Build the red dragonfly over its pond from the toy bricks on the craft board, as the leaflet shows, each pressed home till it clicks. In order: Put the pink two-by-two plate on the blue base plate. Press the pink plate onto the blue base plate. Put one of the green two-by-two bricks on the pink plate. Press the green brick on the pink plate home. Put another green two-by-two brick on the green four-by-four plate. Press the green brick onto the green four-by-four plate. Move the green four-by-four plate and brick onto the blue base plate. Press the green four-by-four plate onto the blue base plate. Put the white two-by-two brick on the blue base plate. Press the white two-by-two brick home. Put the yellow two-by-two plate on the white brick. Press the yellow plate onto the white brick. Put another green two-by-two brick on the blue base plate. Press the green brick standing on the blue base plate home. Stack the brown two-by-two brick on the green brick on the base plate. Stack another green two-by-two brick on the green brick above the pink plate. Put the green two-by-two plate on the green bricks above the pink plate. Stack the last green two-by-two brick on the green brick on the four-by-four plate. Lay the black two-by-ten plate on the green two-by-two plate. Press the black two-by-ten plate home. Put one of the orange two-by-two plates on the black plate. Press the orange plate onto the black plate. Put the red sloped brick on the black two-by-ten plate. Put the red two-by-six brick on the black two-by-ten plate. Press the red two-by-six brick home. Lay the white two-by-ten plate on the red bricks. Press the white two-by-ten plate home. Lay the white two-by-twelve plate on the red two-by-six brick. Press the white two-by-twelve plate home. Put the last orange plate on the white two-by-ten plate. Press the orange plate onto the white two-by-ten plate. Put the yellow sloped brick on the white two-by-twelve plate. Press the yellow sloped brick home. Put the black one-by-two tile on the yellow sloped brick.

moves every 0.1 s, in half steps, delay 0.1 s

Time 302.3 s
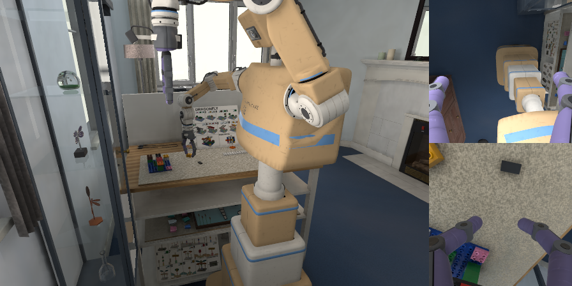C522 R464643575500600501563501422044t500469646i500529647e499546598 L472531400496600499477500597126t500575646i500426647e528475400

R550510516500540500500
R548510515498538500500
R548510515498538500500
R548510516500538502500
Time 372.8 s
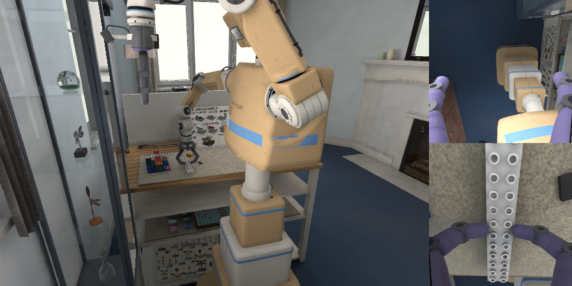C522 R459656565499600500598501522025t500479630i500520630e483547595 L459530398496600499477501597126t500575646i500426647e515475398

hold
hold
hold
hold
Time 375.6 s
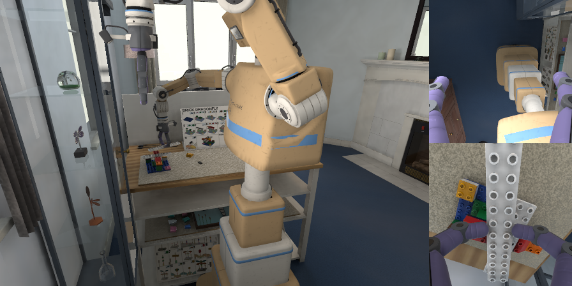C522 R426633578499600501557501418025t500479630i500520630e473540588 L458530398496600499477500597126t500575646i500426647e514475397

R464502512502536502500
R466510511502532502500
R475524507500520502500
R486530503500508502500
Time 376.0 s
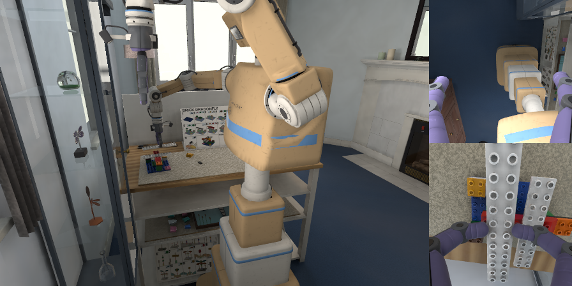C522 R418635581500600501534501406025t500479630i500520630e467543582 L458530398496600498477501597126t500575646i500426647e514475397

R496522501
hold
R504496499
hold
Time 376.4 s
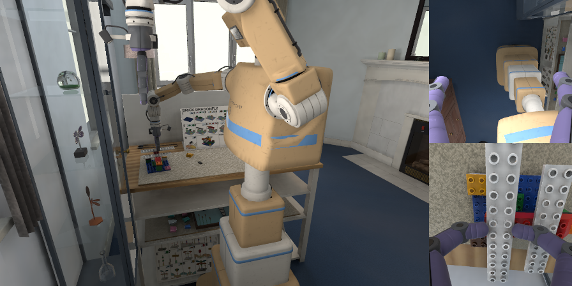C522 R416640581500600501531501405025t500479630i500520630e464546579 L458530398496600499477501597126t500575646i500426647e514475397

R505496497
R512496489
R519498484
R516500487
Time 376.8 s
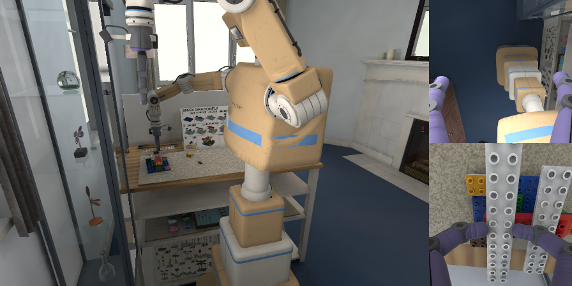C522 R417639581499600501531502405025t500479630i500520630e465545580 L458530398496600499477501597126t500575646i500426647e514475397

R507504494
R504506497
R504506497
hold
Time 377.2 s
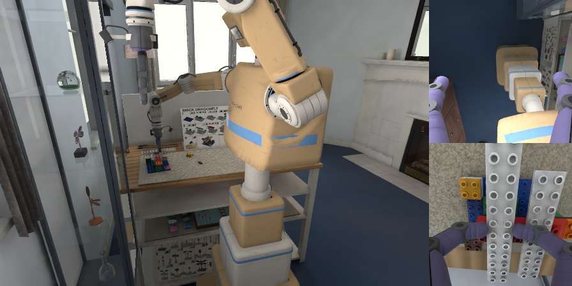C522 R418641579499600501531502405025t500479630i500520630e466546581 L458530398496600499477501597126t500575646i500426647e514475397

hold
R504496499
hold
Rt500505498i500493497
Rt500502499i500498499
Rt500499500i500501500
Rt500496500i500503500
Rt500494500i500506500
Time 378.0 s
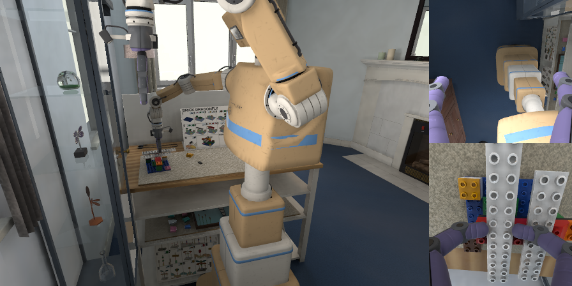C522 R418642579499600501531501405025t500479630i500521630e466546581 L458530398496600499477500597126t500575646i500426647e514475397

Rt500493500i500508500
hold
hold
hold
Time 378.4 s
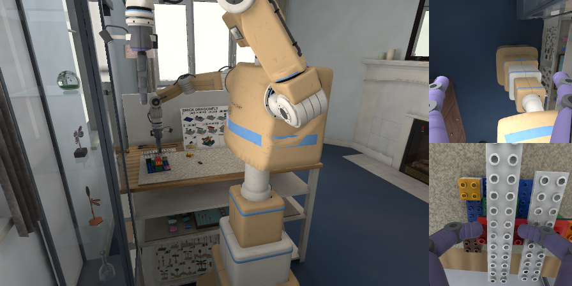C522 R419642579499600501531501405040t500471630i500528631e466546581 L458530398496600499477501597126t500575646i500426647e514475397

hold
R504494497
R504484497
R504474499
R502462500
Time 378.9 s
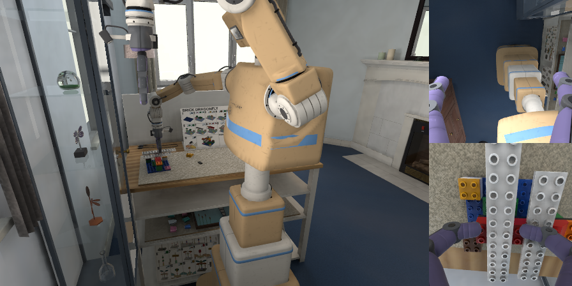C522 R419641579499600501531501405042t500470630i500529630e466546581 L458530398496600499477501597126t500575646i500426647e514475397

R504458497
R504470497
hold
hold
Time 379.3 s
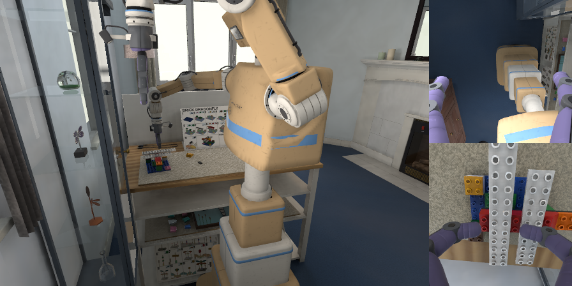C522 R418634579499600501531502405042t500470630i500529630e467543583 L458530398496600499477501597126t500575646i500426647e514475397

hold
Rt500498502i500502502
Rt500490510i500511510
Rt500474516i500527516
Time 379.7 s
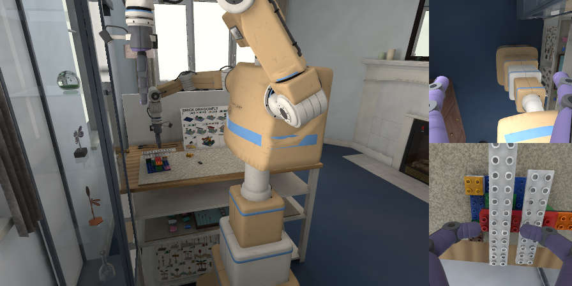C522 R418634579499600501531501405045t500469632i500530632e467543583 L458530398496600499477501597126t500575646i500426647e514475397

Rt500467514i500533514
Rt500471506i500528506
Rt500481500i500517501
Rt500490498i500510499
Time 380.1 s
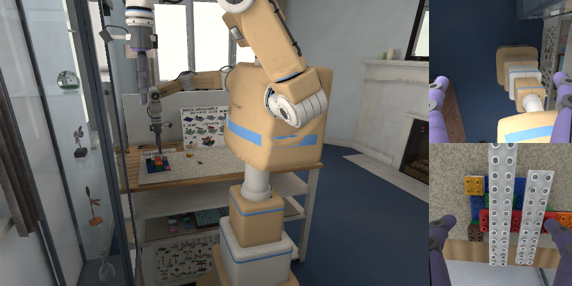C522 R418634579499600501531501405117t500433648i500567647e467543583 L458530398496600499477501597126t500575646i500426647e514475397

hold
hold
Rt500512500i500488500
Rt500514500
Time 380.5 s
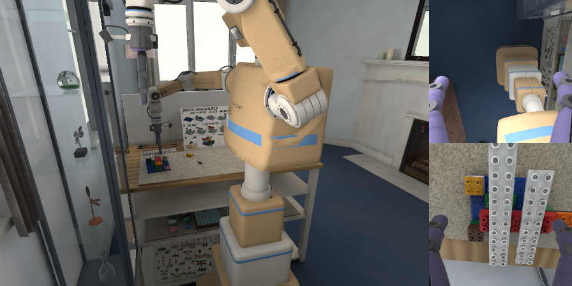C522 R418634579499600501531501405126t500426646i500573647e467543583 L458530398496600499477501597126t500575646i500426647e514475397

Rt500512500i500489500
Rt500507500i500490500
Rt500505500i500489500
Rt500504500i500489500
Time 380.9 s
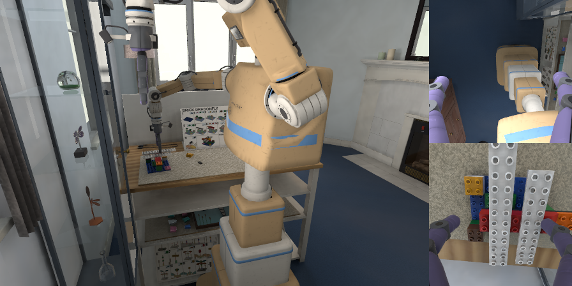C522 R418634579499600501531501405099t500442646i500557647e467543583 L458530398496600499477501597126t500575646i500426647e514475397

Rt500505500i500489500
Rt500507500i500489500
Rt500508500i500489500
Rt500508500i500489500
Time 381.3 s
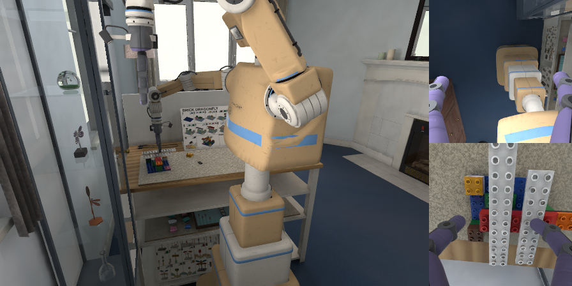C522 R418634579499600501531501405078t500449646i500544647e467543583 L458530398496600499477501597126t500575646i500426647e514475397

Rt500508500i500488500
Rt500508500i500488500
Rt500507500i500487500
Rt500511500i500494500
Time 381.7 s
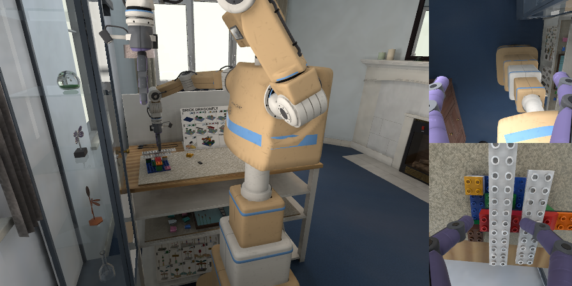C522 R418634579499600501531501405054t500459646i500530647e467543583 L458530398496600499477501597126t500575646i500426647e514475397

Rt500512500i500494500
Rt500512500
Rt500502499i500494498
Rt500509497i500484495
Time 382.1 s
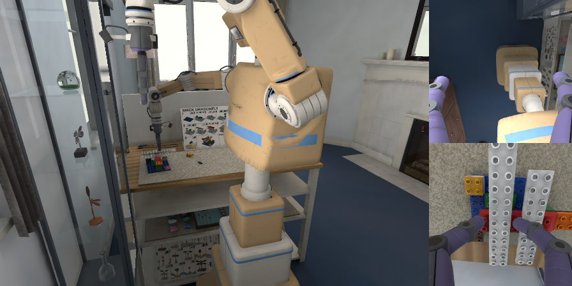C522 R418634579499600501531501405033t500473646i500523647e467543583 L458530398496600499477501597126t500575646i500426647e514475397

Rt500504499i500496499
Rt500510498i500491497
Rt500500502i500508503
Ri500508502
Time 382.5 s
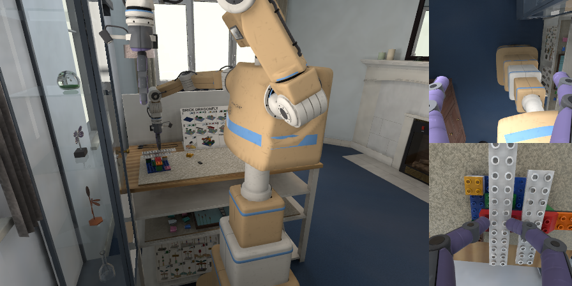C522 R418634579499600501531501405016t500480644i500513644e467543583 L458530398496600499477501597126t500575646i500426647e514475397

hold
Rt500499500
hold
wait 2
Rt500505500i500496500
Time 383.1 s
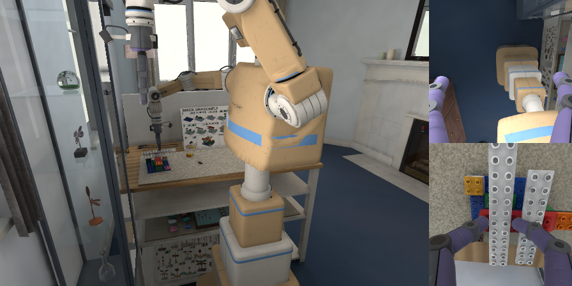C522 R418634579499600501531501405028t500477646i500522646e467543583 L458530398496600499477501597126t500575646i500426647e514475397

hold
Rt500505500i500496500
Rt500505500i500495500
Rt500505500
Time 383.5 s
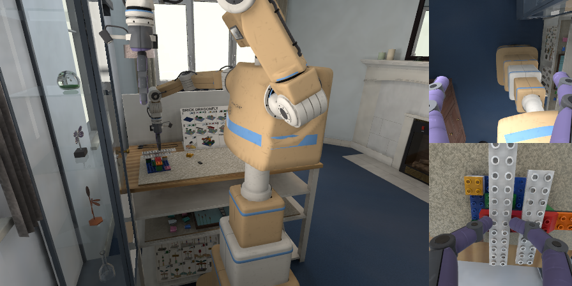C522 R418634579499600501531501405019t500483646i500518646e467543583 L458530398496600499477501597126t500575646i500426647e514475397

Rt500505500i500495500
Rt500504500i500495500
Ri500495500
Rt500503499i500497499
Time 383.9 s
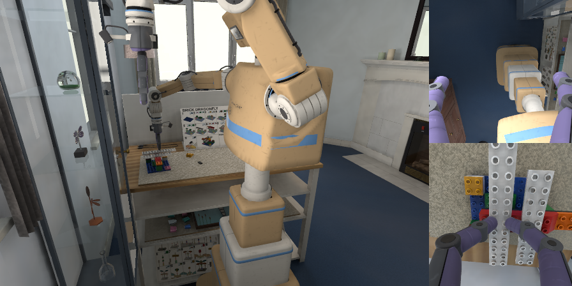C522 R418634579499600501531501405007t500489646i500513647e467543583 L458530398496600499477501597126t500575646i500426647e514475397

Rt500507497i500490496
Rt500502499i500497499
Rt500504499i500493498
Rt500505498i500491496
Rt500497502i500503502
hold
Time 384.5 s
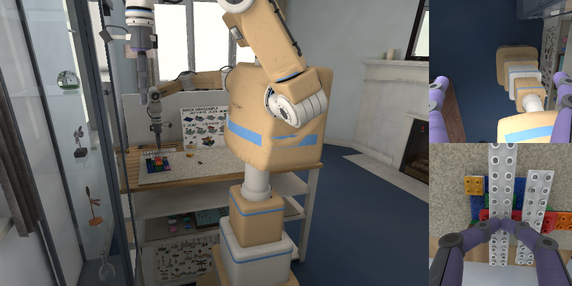C522 R418634579499600501531501405000t500493645i500506645e467543583 L458530398496600499477501597126t500575646i500426647e514475397

R497496496t500497501
R488496492
R482500492
R484502493
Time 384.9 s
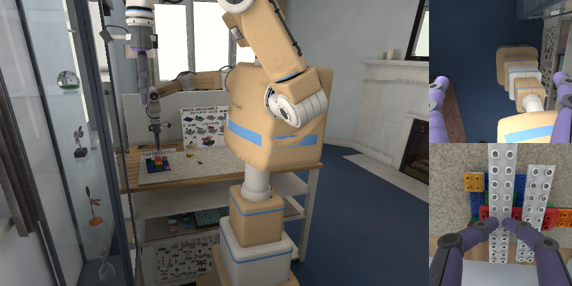C522 R416634579499600501531501405003t500490646i500510647e466543581 L458530398496600498477501597126t500575646i500426647e514475397

R491504494
R497506496
R502510500
R504512499
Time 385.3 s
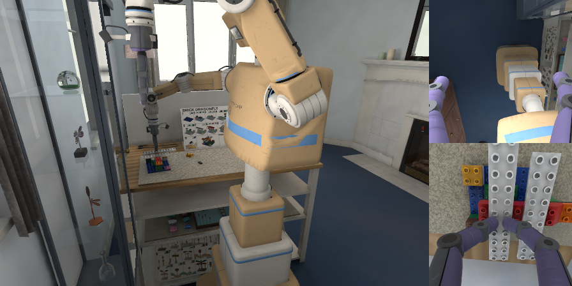C522 R414636578499600501531501405004t500490646i500510647e463544578 L458530398496600499477501597126t500575646i500426647e514475397

R504514499
hold
R504502499
R504488499t500504499i500499500
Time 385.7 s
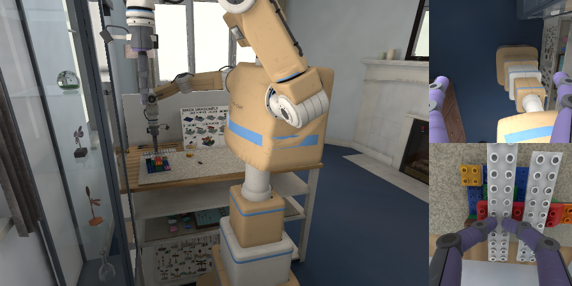C522 R414637578499600501531501405004t500488646i500509645e463545577 L459530398496600499477500597126t500575646i500426647e514475398

R504480499t500507497i500494498
R504478499t500507497i500492497
R505482497t500498501i500502501
hold
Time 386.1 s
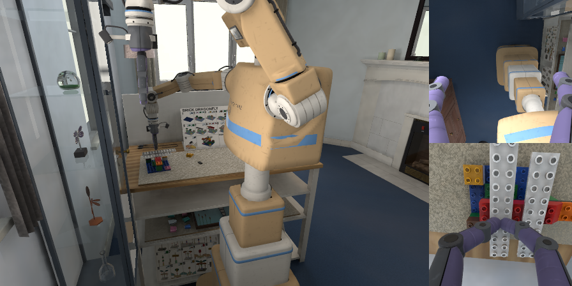C522 R414634578499600501531501405000t500493645i500506645e463544578 L458530398496600498477501597126t500575646i500426647e514475398

hold
hold
R502506500
R502514500
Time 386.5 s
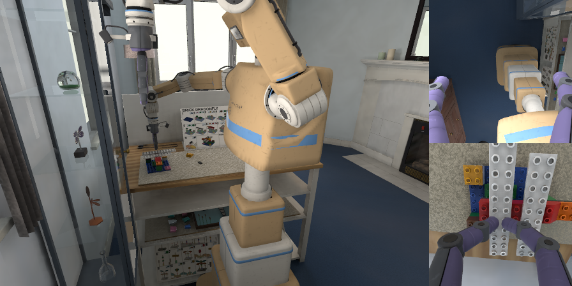C522 R414634578499600501531501405003t500490646i500509646e464543578 L458530398496600499477501597126t500575646i500426647e514475397

R504514499
R504510497
R504510497
R504512499i500501501
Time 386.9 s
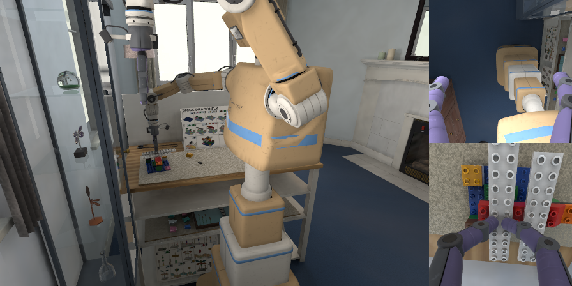C522 R414637578499600501531501405003t500489646i500508645e463545577 L459530398496600499477500597126t500575646i500426647e514475397

R504512499i500502502
R502508500i500503503
R502500500t500502499
R502490502i500504504
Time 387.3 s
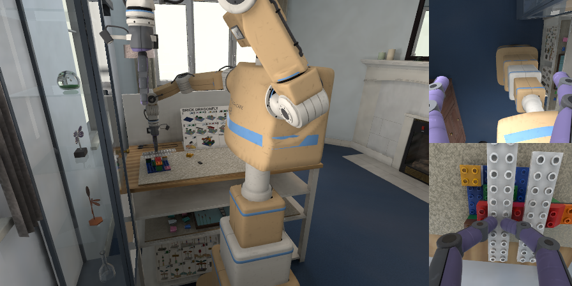C522 R414637578499600501531501405003t500488647i500507645e463545577 L459531398496600499477500597126t500575646i500426647e514475398

R502484500t500502499i500505504
R504484497
Ri500500499
R505490497i500498498
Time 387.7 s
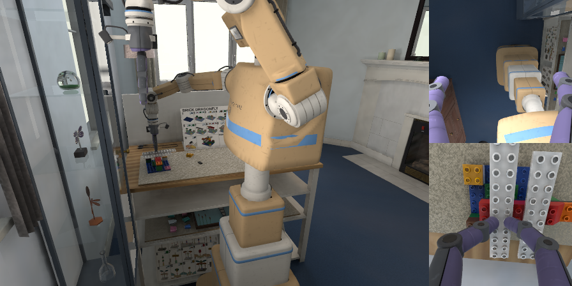C522 R414635578499600501531501405005t500490646i500512649e463544578 L458530398496600498477501597126t500575646i500426647e514475398

hold
hold
R495488497
R484482493
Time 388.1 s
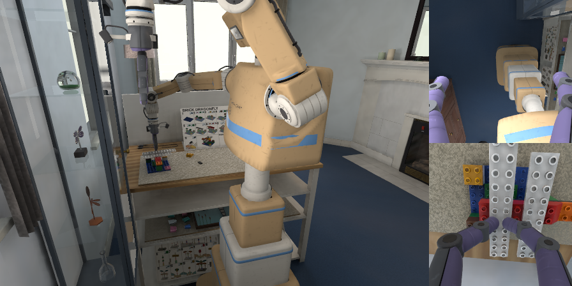C522 R414635578499600501531501405003t500490646i500510647e463544578 L458530398496600499477501597126t500575646i500426647e514475397

R469490486
R457502480502500498500
R455510479t500499500e445532383
R457508482e459544382
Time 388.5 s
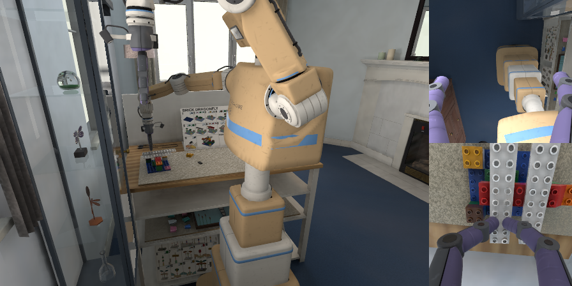C522 R406634575501600501531501405003t500490646i500510647e457545568 L458530398496600498477501597126t500575646i500426647e514475397

R463504487501500504500e479542417
R473500489501498504500e492530453
R495504495
R504504497
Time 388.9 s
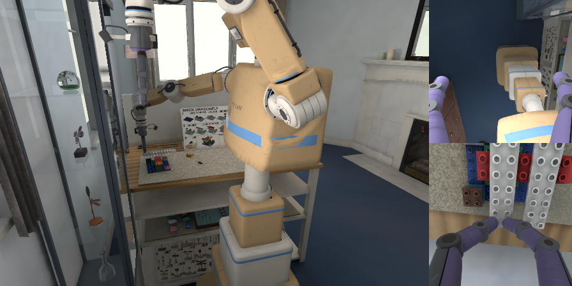C522 R399636573500600501532501405004t500489646i500510647e451552551 L458530398496600499477501597126t500575646i500426647e515475398

R506504499
R506504499
hold
hold
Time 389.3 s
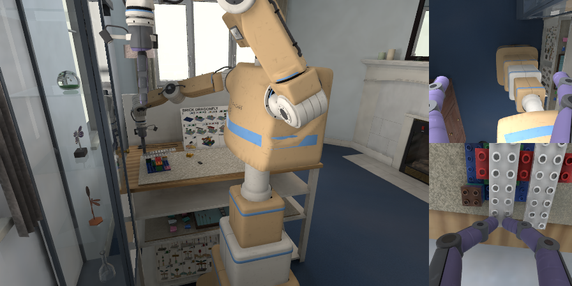C522 R399637573500600501532501405004t500489646i500509646e451553550 L458530398496600499477500597126t500575646i500426647e514475398

hold
R508500498
R510502498
R510504498i500501501
R508504498t500501500
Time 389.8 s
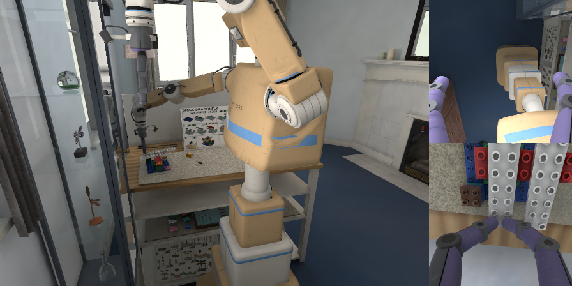C522 R399638573500600501532502405003t500489646i500509646e451554550 L458530398496600499477501597126t500575646i500426647e514475398

hold
R508498498i500502501
hold
hold
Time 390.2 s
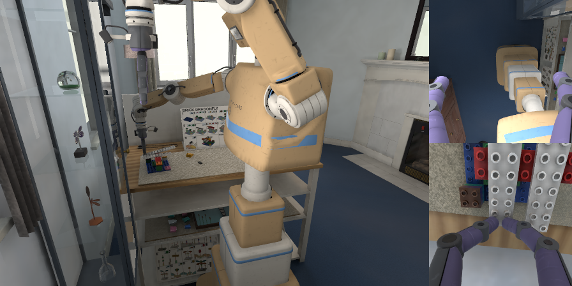C522 R399639573500600501532501405003t500490646i500509647e452554550 L458530398496600499477501597126t500575646i500426647e514475398

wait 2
R510496498
R512496498
hold
R507494496
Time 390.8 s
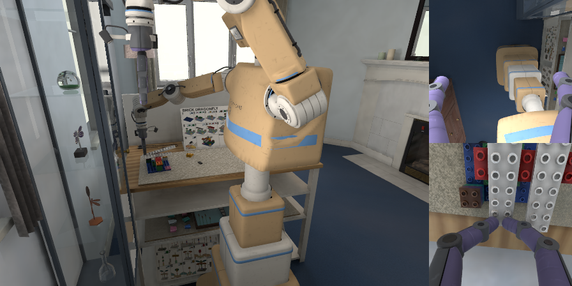C522 R399639573500600501531501405003t500490646i500510647e452554550 L458530398496600499477501597126t500575646i500426647e514475398

hold
hold
R505496497i500501500
R503498495498502500500
hold
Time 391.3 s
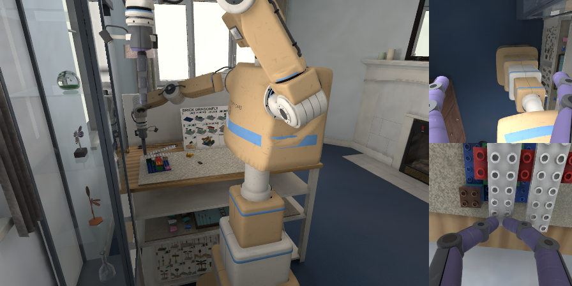C522 R399639573500600501531501405004t500490646i500510647e452554550 L458530398496600499477501597126t500575646i500426647e514475398

R504500497
hold
R508496498i500499500
R507490496i500499500
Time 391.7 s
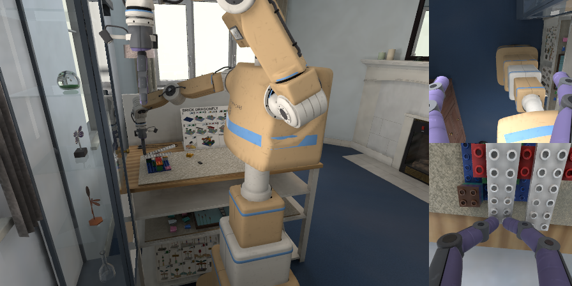C522 R399640573500600501531501405004t500490646i500510647e452555550 L458530398496600499477501597126t500575646i500426647e514475398

R507484496
R506476499
R506470499
R507466496
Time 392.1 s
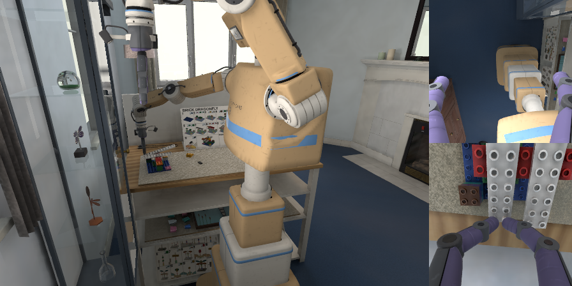C522 R399637573500600501531501405003t500490646i500510647e451553550 L458530398496600499477501597126t500575646i500426647e514475398

R507466496
R507476496
hold
hold
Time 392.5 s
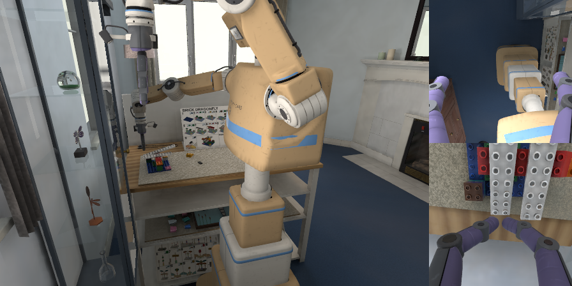C522 R398632572500600501531501405003t500490646i500510647e451549551 L458530398496600499477501597126t500575646i500426647e514475398

hold
Rt500499500i500501500
Rt500490504i500509503
Rt500473506i500530506
Rt500453504i500549503
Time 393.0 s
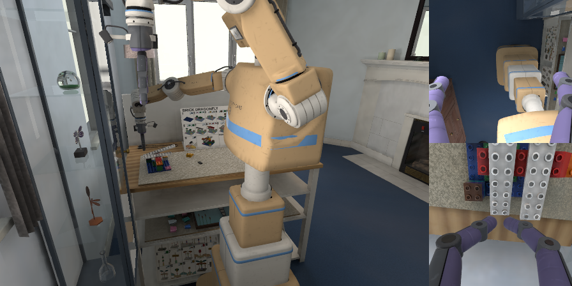C522 R399632572500600501531501405014t500484648i500514648e451549551 L458530398496600499477501597126t500575646i500426647e514475398

Rt500449497i500553497
Ri500538494
Rt500481495
Rt500492497
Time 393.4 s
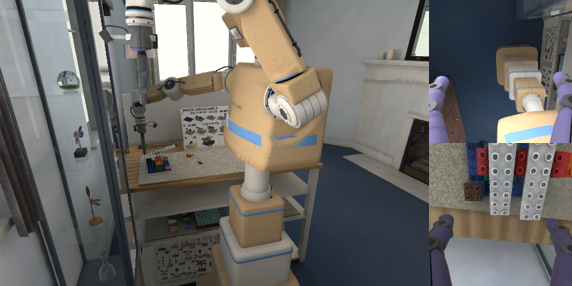C522 R399632572500600501531501405123t500430648i500570648e451549551 L458530398496600499477501597126t500575646i500426647e514475398

hold
R512494500502500500500t500505500i500495500
R531492504505500493500t500513500i500489500
R553492511505498485500t500513500i500489499e500498502
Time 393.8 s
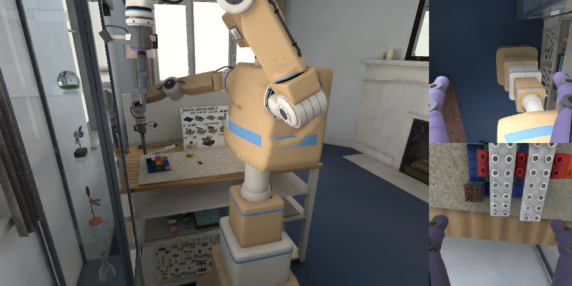C522 R399632573501600501531501405125t500428646i500570647e451549551 L458530398496600499477501597126t500575646i500426647e514475398

R571498518508498478500t500510499i500490499
R580506520509500476500t500507500i500490500
R571508518508500480500t500505500i500488500e504496522
R556506515505500485500t500505500i500488500e504498518
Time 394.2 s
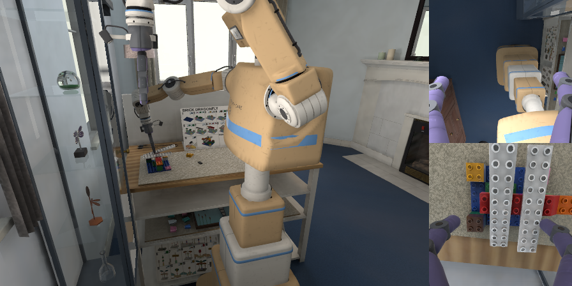C522 R412633577515599507531502405097t500442646i500556647e451549553 L458530398496600499477501597126t500575646i500426647e514475398

R534500507502500491500t500506500i500489498e501500506
R518498500501500496500t500507500i500488493e496506493
Rt500508500i500487487e498504492
Rt500508498i500488486
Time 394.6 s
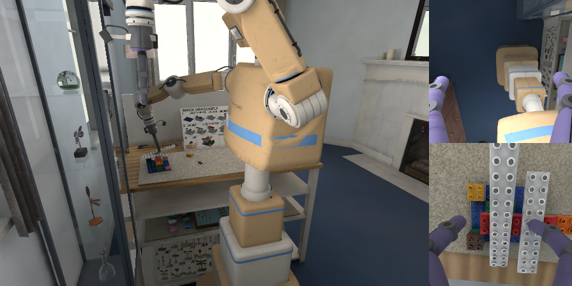C522 R417634579521597508532501405073t500450646i500540642e452548556 L458530398496600499477501597126t500575646i500426647e514475398

Rt500508495i500490491
Rt500508492i500497496
Rt500510489i500498499
Rt500511489i500498500
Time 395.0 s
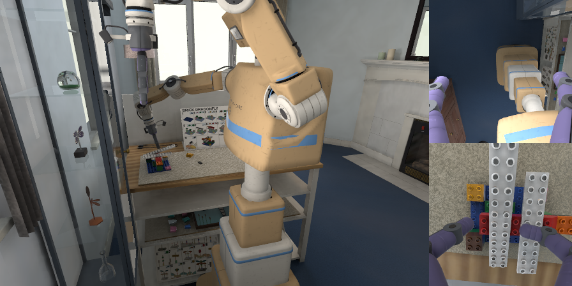C522 R417634579521597508532501405052t500461640i500529631e452548556 L458530398496600499477501597126t500575646i500426647e514475398

Rt500509492
Rt500503501i500495498
Rt500502503i500488495
Rt500498500i500500499
